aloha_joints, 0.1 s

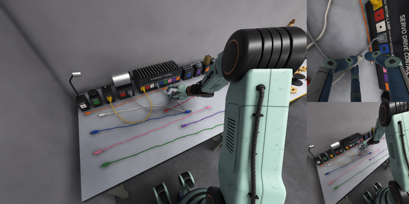R joints 29 25 113 -85 -45 101, 537 -128 41, 68 36 -63, 69 -60 40, 20, tips 0 -9 145, 21 12 147, -19 3 151. Torso joints 165. Base. Camera 54 181 593, 62 -24 -75, -37 -93 0
[0.507, 0.443, 1.979, -1.478, -0.784, 1.768, 0.14, 0.000, -0.009, 0.145, 0.021, 0.012, 0.147, -0.019, 0.003, 0.151, 0.165, 0.000, 0.000, 0.000]

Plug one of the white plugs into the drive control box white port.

[0.459, 0.387, 2.040, -1.355, -0.699, 1.691, 0.03, 0.000, -0.004, 0.142, 0.021, 0.012, 0.147, -0.007, -0.005, 0.144, 0.165, 0.000, 0.000, 0.000]
